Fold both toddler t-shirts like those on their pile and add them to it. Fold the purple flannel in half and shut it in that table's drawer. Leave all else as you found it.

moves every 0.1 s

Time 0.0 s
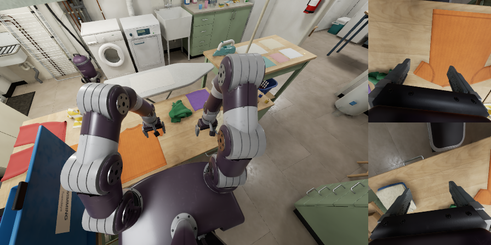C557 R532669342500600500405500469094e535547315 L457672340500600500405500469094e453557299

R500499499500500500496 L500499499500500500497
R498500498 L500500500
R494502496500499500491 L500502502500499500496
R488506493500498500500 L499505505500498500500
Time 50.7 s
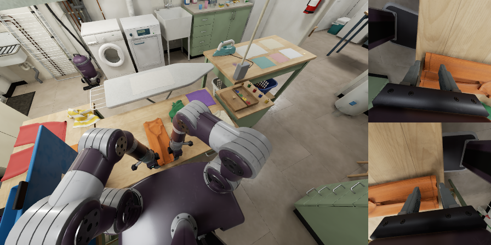C557 R485700315486599493542500409048e509577303 L458701302514599506458500591048e450577280

hold
hold
R501502499502500499500 L501502499500500501500
R501505498503500498500 L501505498500500502500
R500508496504500498500 L501508497500500503500
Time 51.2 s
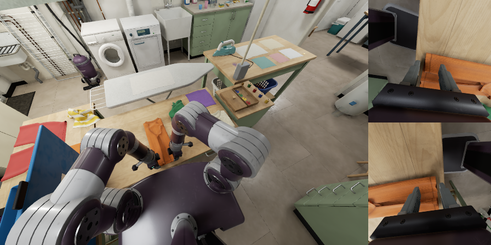C557 R485702315488599496542502409048e508578303 L459702302512599506458499591048e450578280

R500511495504500498500 L501510496500500504500
R500511496504500498500 L502511496500500504500
R501511497503501499500 L502511497500500503500
R501509498502501499500 L501509498500500503500
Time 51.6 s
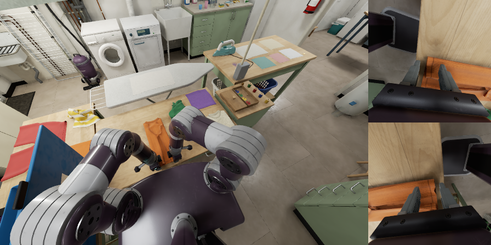C557 R485707313490599501542505409048e505582301 L459707301507600506458498591048e453581282

R500508499502500499500 L500507499
R500507499 L500507500500500502500
R500507499501500499500 L500507500500500502500
R500506499501500499500 L500506500501500502500
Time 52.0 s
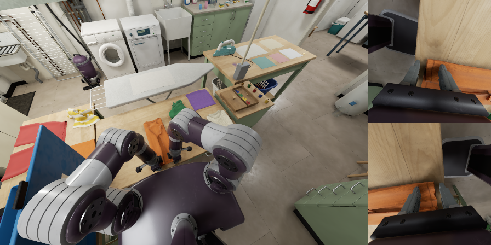C557 R485710313492600503542506409048e503585301 L459710301504600506458496591048e454584284

R500505500 L500505499501500502500
R500503500501500500500 L500503499500499502500
R501502500501500499500 L500502499500499502500
L500502499500500501500
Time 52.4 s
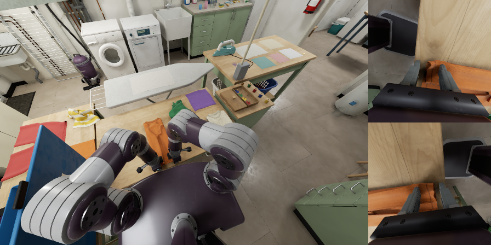C557 R485711313492600504542507409048e501586302 L459711301501600507457494590048e456586285

R500501499 L500501499
hold
hold
R500501500500500500493 L500501499499500500493
R500500501500500500486 L500501500499500500486
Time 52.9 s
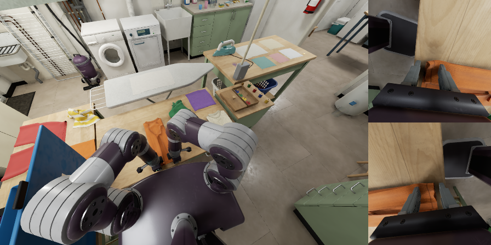C557 R485711313493600504542507410041e501586302 L459711301501600507457494590041e456585285

R499500501 L499501500
R499500501500500501493 L499501501500500499493
L500501501
R500501501500500500493 L500501501500500500493
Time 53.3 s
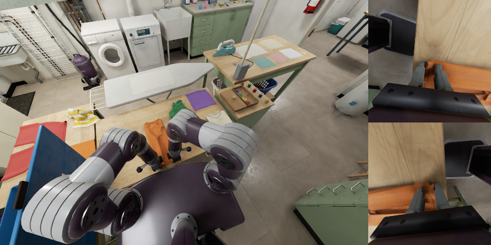C557 R484711314492600504542507410027e501586302 L459711302501600507457494590027e456585285

R499501502
R500501502500500500493 L499501501499500500493
R500500502 L499501502
R500500502500500500494 L500501501500500500495
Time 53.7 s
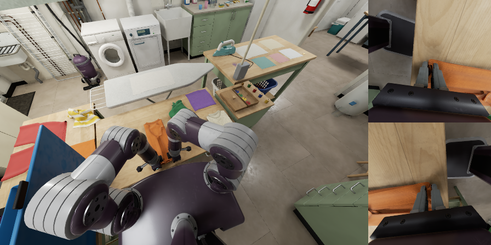C557 R484711315492600505542508410014e501586302 L458711302501600506457495590013e456585286

L500501501
R500501501 L499501501
L499501501
R499501502 L499501501
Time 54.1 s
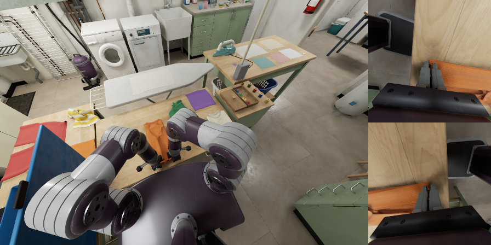C557 R484711315492600505542508410008e501586303 L458711303501600507457494590008e456585287

hold
L500501501499500500495
hold
hold
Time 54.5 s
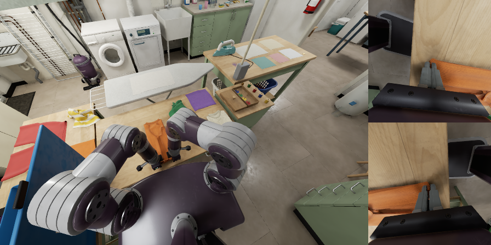C557 R484711315492600505542508410008e501586303 L458711303500600506457495590004e456585288

hold
hold
hold
R500498501499500500500 L499498500500501499500
R500494502498500499500 L499495501
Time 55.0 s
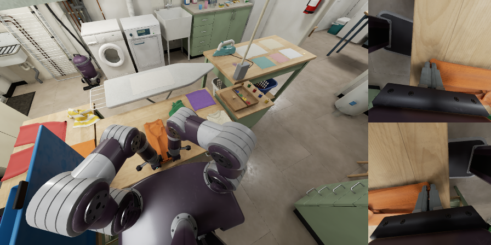C557 R484710316492600504542507410008e501585303 L458710303501600506458495591004e455585287

R499490503 L498490503500500499500
R498486504499500499500 L498486504499500499500
R498483505499500499500 L498484504499500499500
R498483505498500499500 L498483506499500499500
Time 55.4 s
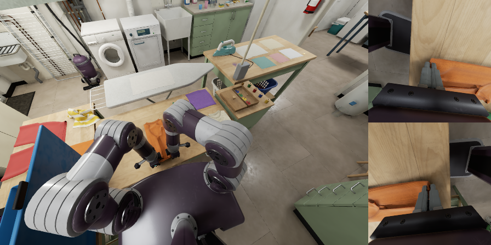C557 R483704317494600502542504409008e498580306 L457705305503600505458496590004e454580288

R497482507498500500500 L497483507
R497482509 L496483508499500499500
R495482511499500501500 L495482511499500498500
R494482513498500501500 L494481513
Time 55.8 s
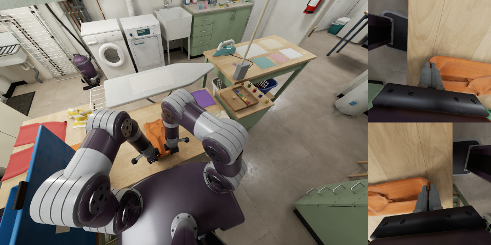C557 R481697322493600500542503409007e497573310 L455697309505600505458498591004e452572292

R493481515498500500500 L493481516500500498500
R493481516498500500500 L493482516
R492482517 L492483517499500499500
R492484517499500501500 L492484517499500499500
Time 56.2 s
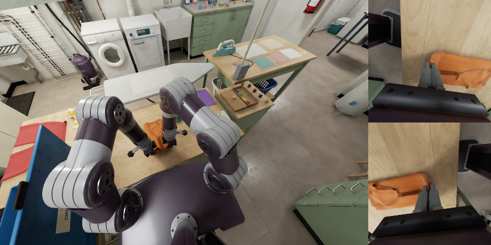C557 R477689329492600497542501409007e497566315 L452690316507600504457500590004e448565297

R492486518499500501500 L492486518500500498500
R492487519499500501500 L492487520
R491487521499500502500 L492488521501500498500
R489487523 L491489522
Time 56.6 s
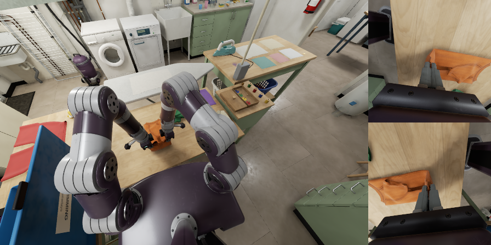C557 R474684337490599495542500409007e498563318 L448684325510599504457500590004e444561301

R489489523500500502500 L490490523501500499500
R490491523 L489491524501500499500
R490493523500500502500 L489493524501500498500
R490495523 L489495523
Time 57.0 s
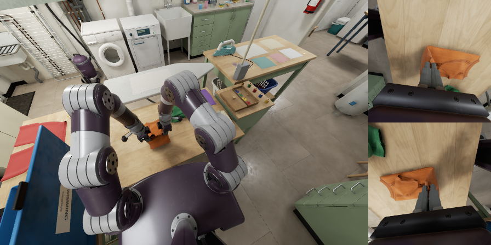C557 R469680347488599495542500409007e499564321 L443681335512599505457500590004e441560303

R489498524500500502500 L489498523501500499500
R489502525 L489501524501500499500
R490505524501500502500 L490505525
R490507524501501502500 L490507525501500499500
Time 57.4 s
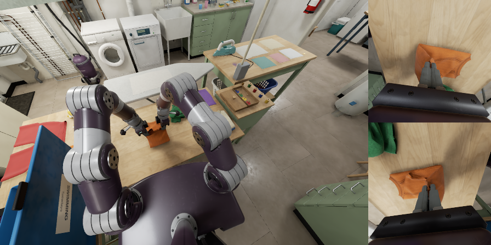C557 R464682357486599495542501409007e499569325 L438683345514599506458501591004e437565306

R490509524501501502500 L489509525
R489510524501500502500 L489510524501500499500
R490511523501500502500 L490511523501500499500
R490512522501500502500 L491511522
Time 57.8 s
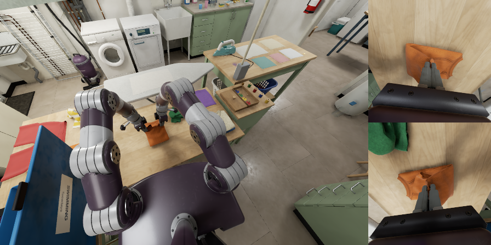C557 R460686367484599495542502409007e497578331 L434687355515599506458501591004e434573311

R490513521 L491512521501500499500
R490514521 L491514520
R491516520 L491516520501500500500
R491518519 L491518520
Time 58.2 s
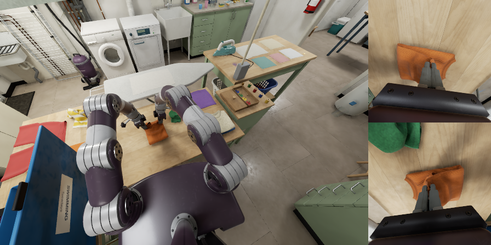C557 R455693376483598495542502409007e495589335 L430694364516598506458501591004e431582316

R492518518 L492517518
R493515516 L493515515
R496512512 L495512512
R498508507 L497508507
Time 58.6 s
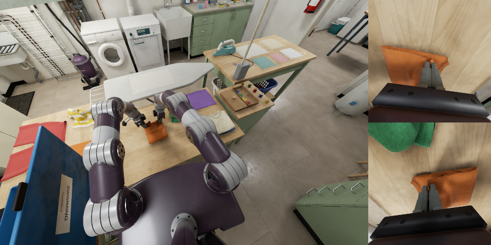C557 R452699382483598495542503409007e494601338 L427700370516598507458501591004e430593319

R499503503 L499503503
hold
L501499499
hold
hold
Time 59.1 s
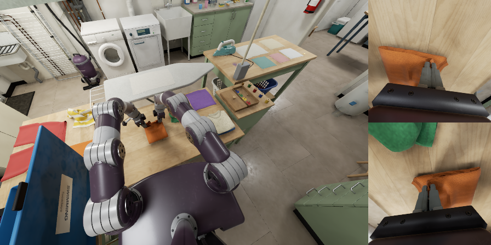C557 R452700383483598496542503409007e494603338 L426701371516598507458500591004e429594319

hold
hold
L501499499
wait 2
R499506503501501501500 L499504502500500500514
R498511506502501501509 L498509506500500500510
R498510505502500501500 L498509506501500501500
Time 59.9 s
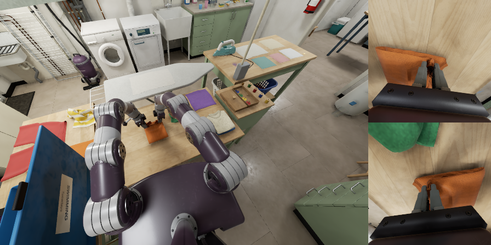C557 R451702384482598497541504409016e494606339 L426703372516598507458501591014e429597320

R499505503503500501510 L499504503502500501510
R500501501503500501500 L500501501503500501500
R500500501503501501500 L500500501503499501500
R499500503503501501500 L499501503503499502500
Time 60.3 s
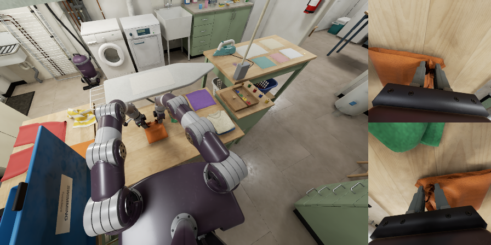C557 R451704386481598500541508409026e494607339 L425704374514598510457497590024e429598320

R497501506504501501500 L498501506502500502500
R496501509504500501500 L497501510502500502500
R495501512504500501500 L496500512503499502500
R495500514505501501500 L495500513503499503500
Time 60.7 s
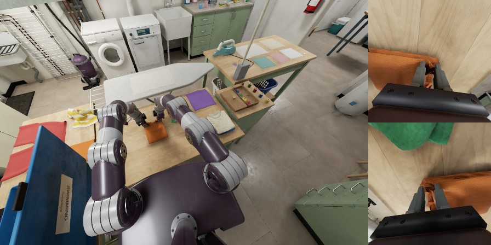C557 R449705389480598505540513410026e494610338 L424705377512598513457493590024e430601320

R495500514505501501500 L494499514503499503500
R495500513505501501500 L494500514503500502500
R495500512505501501500 L495499512503500502500
R496499509505501501500 L496499508503499503500
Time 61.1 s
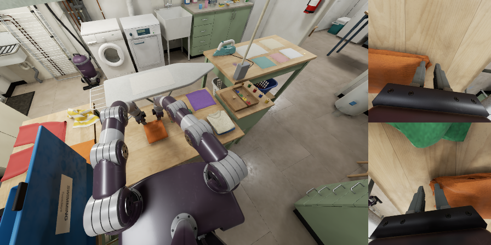C557 R446705395479597512539520410026e493615338 L421705383508598517457488589024e430605321

R498498504504501501500 L496499504503499502500
R500493501503500502500 L496494500502498501500
R502487499 L495489497501497500500
R504480497500500501500 L495482495501496499500
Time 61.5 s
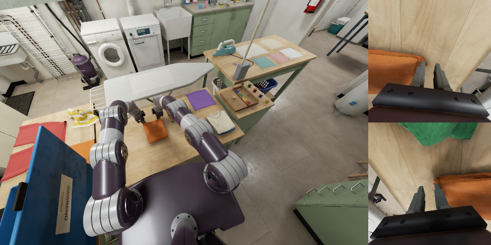C557 R446703397477596516538524411026e493612338 L419704384506598520454485588024e429603321

R505476495 L493476494500496498500
R505477494 L492475492500496498500
R505483492499500500504 L493477490500496499505
R505490488499500499500 L493480488499494499500
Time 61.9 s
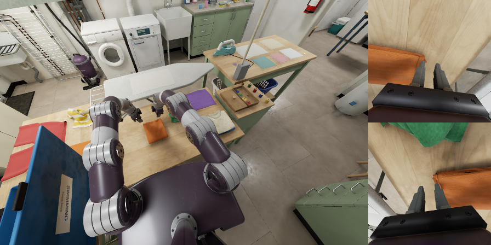C557 R447695395476596516538524411031e494601338 L416694381507598521449486585029e427593318

R505496483498500497505 L493484486497493499500
R505499476498500496500 L494486483496492499500
R505499469498500495505 L494486480497492499500
R506499461498499495500 L494486477497492499500
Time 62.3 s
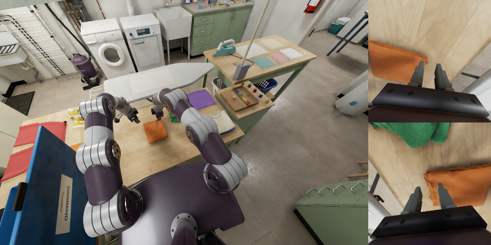C557 R449694386481597514539520410041e493594334 L413688375506598518439490579029e426585315

R507498457497499496505 L494487475497492499504
R508499456497500496500 L495487474496492499500
R508499455498500495505 L496488474496492499505
R507499455498500495500 L496489476496492500500
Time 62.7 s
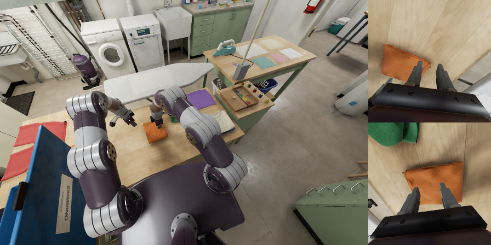C557 R453694368487599511540516410051e490584328 L411683365506599514430494572036e424576311

R506499457497499496504 L496490477497492500500
R506500463497499496500 L496492480497492499500
R506500468497500495505 L497494483496492499504
R504500477498500495500 L498495488496492499500
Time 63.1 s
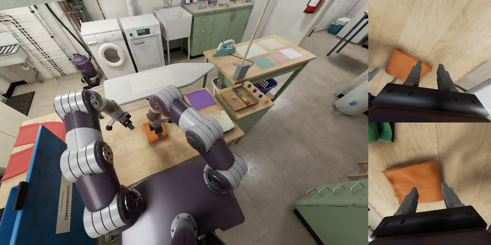C557 R455694353493599508542511410060e488579321 L409680357506599511422498563040e423571307

R503500485498500496500 L500497492497492500500
R502499492 L500498496498495500500
R501499497499500499500
hold
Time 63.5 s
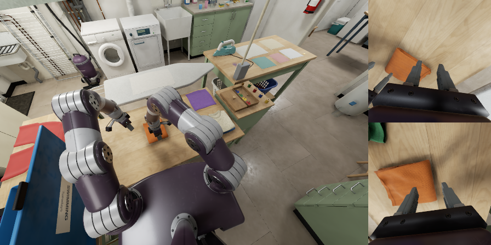C557 R456694349497600507542507409060e486578319 L409680355506600508418500557040e423570307

hold
R499502499500500500503
R498506498501500500495
R497511497
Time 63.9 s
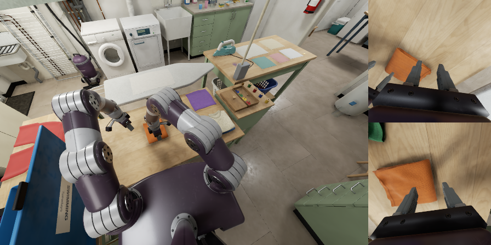C557 R455695349497600507542507410057e486580319 L409680355506600508418500557040e423570307

R496515497501500501494
R496516498
R498515499
R499513499
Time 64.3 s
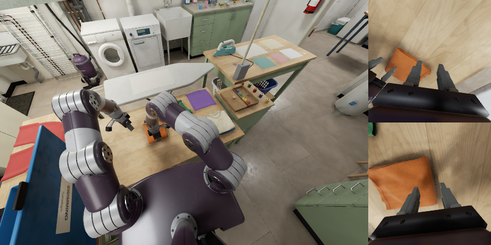C557 R453702348497600507542508410051e483585320 L409680355506600508418500557040e423570307

R500513499
R501512499
R502512499
R501510499
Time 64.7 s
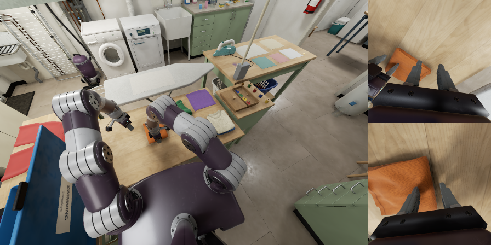C557 R453708348497600507542508410051e482590321 L409680355506600508418500557040e423570307

R501510499
R501507499
R501505499
hold
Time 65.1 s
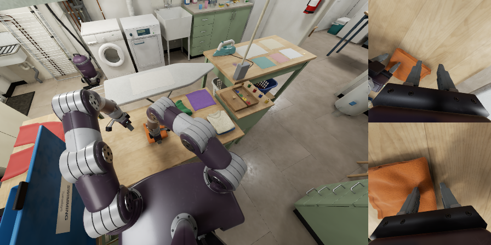C557 R453710348496600508542509410051e481592321 L409680355506600508418500557040e423570307

hold
R501503499 L501499500
hold
R501503499500500500494
hold
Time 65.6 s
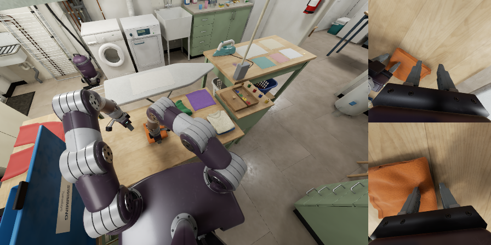C557 R452710349496599509542510410045e481592321 L409680355506600508418500557040e423570307

R502503499499499499493
R501503499
R502503499499500499494
R502503499
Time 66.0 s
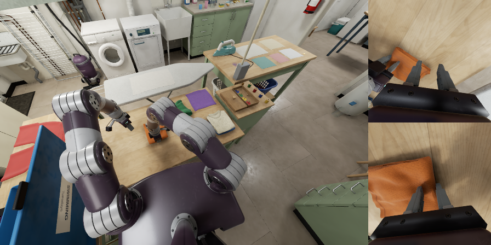C557 R452710349496599509542510410033e481592321 L409680355506600508418500557040e423570307

R502503499499500499493
hold
R502504499499500499492
R502504500
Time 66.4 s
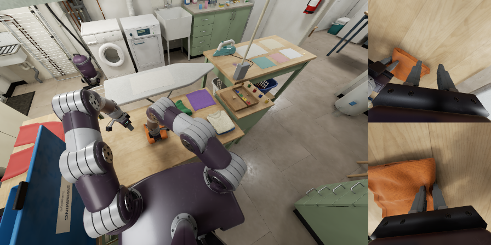C557 R452710350496599509542510410020e481593322 L409680355506600508418500557040e423570307

R502503500499500500493
hold
R502504499499500499494
R501504500
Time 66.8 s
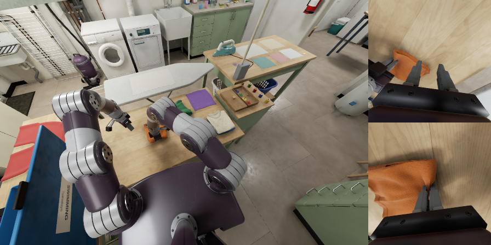C557 R452710350496600509542510410008e482593322 L409680355506600508418500557040e423570307

hold
R501503501
hold
hold
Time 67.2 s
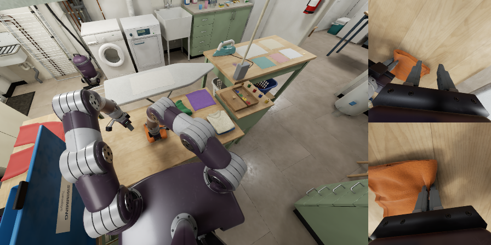C557 R452710351496600508542509410008e481593322 L409679355506600508418500557040e423570307

hold
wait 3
R501500500499500500500
R501496500
R501489501499500499500
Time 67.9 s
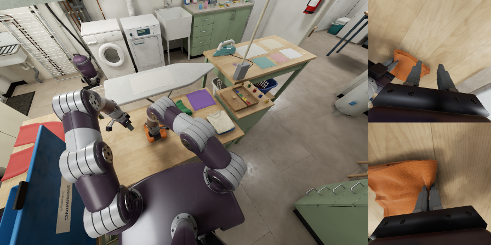C557 R452709351496600508543508410008e482593322 L409680355506600508418500557040e423570307

R501482501499501499500
R501476502
R501473502499500500500
R500472502498500499500
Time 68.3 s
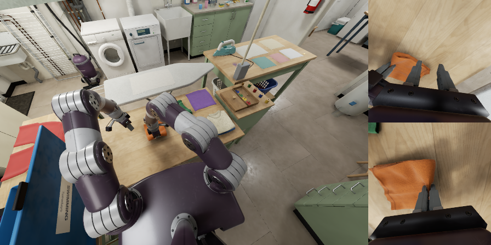C557 R452700351497600506542507410008e484586321 L409679355506600508418500557040e423570307

R500473502498500499500
R499474503
R500475504498500499500
R500473505
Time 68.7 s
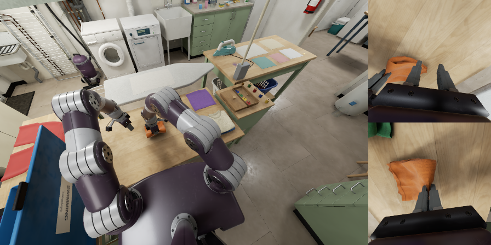C557 R451690353498600504542504409008e486579320 L409680355506600508418500557040e423570307

R499472505498500499500
R499471505
R500471505498500499500
R501472505
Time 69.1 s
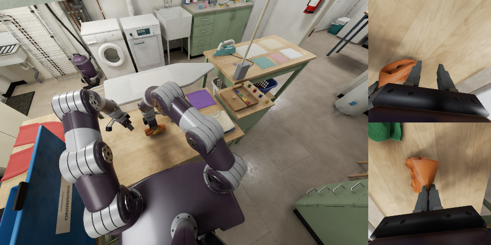C557 R451678355499600502542502409008e489573319 L409680355506600508418500557040e423570307

R501473504498500499500
R505473504499503499500
R510472505499506500500
R515472506500508500500
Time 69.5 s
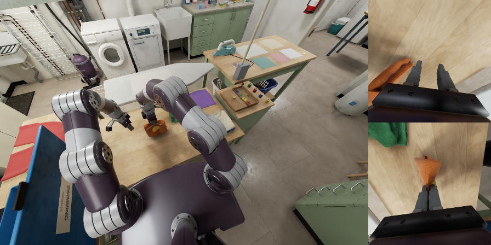C557 R452667357500600500539500408008e492567318 L409680355506600508418500557040e423570307

R517473507500508500500
R516479505500508500500
R512485504500508500500
R507492502
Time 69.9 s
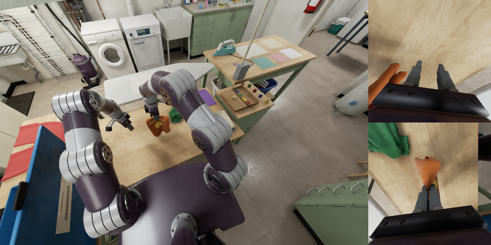C557 R458658360499600501528501404008e497561318 L409679355506600508418500557040e423570307

R503497500499502499500
hold
R501500499500500500500
R501499499
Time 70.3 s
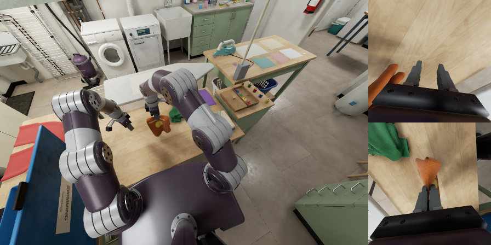C557 R458658360500600500526500403008e498561318 L409680355506600508418500557040e423570307

hold
hold
hold
hold
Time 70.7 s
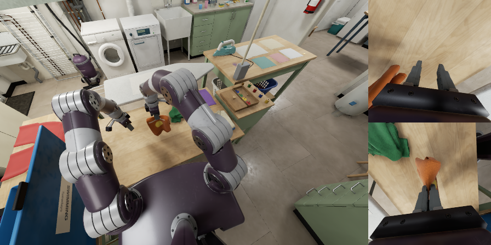C557 R458658360500600500526500403008e498561318 L409680355506600508418500557040e423570307

R502499499
hold
hold
hold
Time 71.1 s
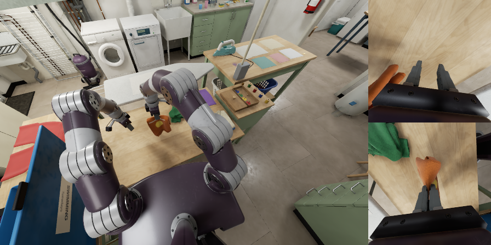C557 R459658360500600500526500403008e498561318 L409680355506600508418500557040e423570307

hold
hold
hold
hold
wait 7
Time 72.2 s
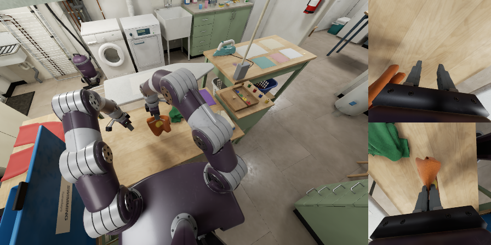C557 R459658360500600500526500403008e498561318 L409680355506600508418500557040e423570307

R503499499500508500500
R505499500500516500500
R509498501500519500500
R513497502500519500500
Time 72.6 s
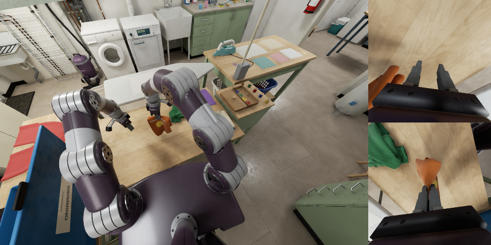C557 R461657361500600500505500400007e499560318 L409680355506600508418500557040e423570307

R517496503500519500500
R519496504500520500500
R522495504500520500500
R525495505500519500500
